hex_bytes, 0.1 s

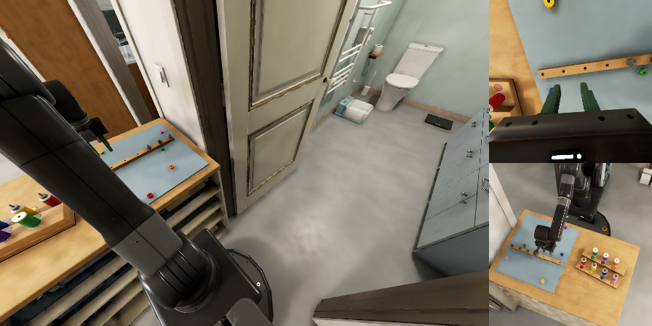R -555 459 475, 0 100 -1, 74 0 67, 35. Base. Head -45 48. Camera 576, 0 74 67, 100 0 0

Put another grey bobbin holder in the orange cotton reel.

81E91E818800800800AF7800800800800800
